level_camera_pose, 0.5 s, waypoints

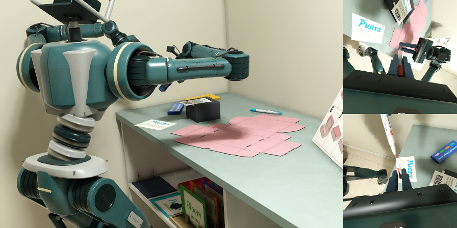R -61 373 1865, -59 70 40, 56 -1 83, 11. L -141 286 1920, 59 71 -39, 58 -71 -40, 12. Base. Camera 1338, -2 25 97, 100 8 0
R485593716441570540556499583011 L465572730559571461558429460012 B500500500

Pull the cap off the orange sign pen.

R485594716441570540558502581000 L464571731558572461559430460000
